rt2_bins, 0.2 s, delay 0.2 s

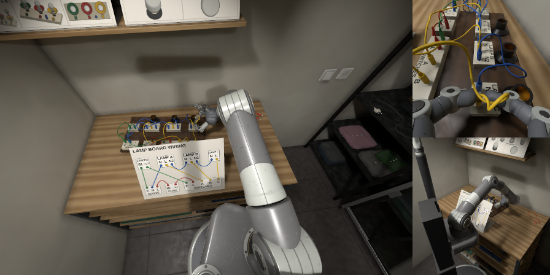R 625 424 83, -19 79 -58, 97 24 1, 10, tips 0 -18 158, 30 125 157, 0 15 160, -30 125 157. Base. Head 16 55. Camera 9 176 876, 55 16 -82, 27 -96 0

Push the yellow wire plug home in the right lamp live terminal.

0 128 128 125 128 128 128 255 128 130 128 128 128 128 128 125 128 128 128 128 128 128 128 128 128
